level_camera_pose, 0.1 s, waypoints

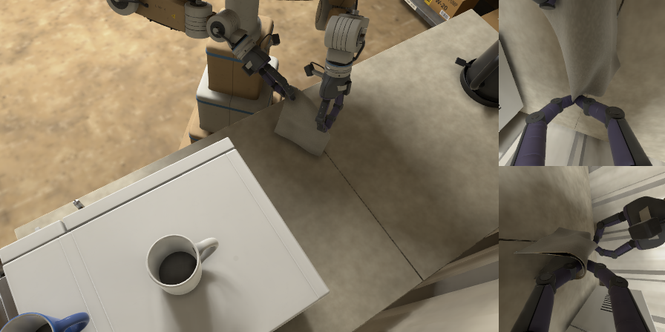R 144 810 596, 72 41 -57, 13 -88 -47, 0, tips 0 -6 147, 0 10 148. L 242 822 519, 5 93 -37, 67 24 70, 0, tips 0 -3 143, 0 -18 145. Camera 1837, 5 90 44, 100 -5 0
R536702399572541443513412453000t500500500i500500500 L561705380505593463567524570000t500500500i500500500

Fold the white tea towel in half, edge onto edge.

R535704398572541444515412455000t500527483i500460474 L560707379505593463567525570000t500482489i500529486
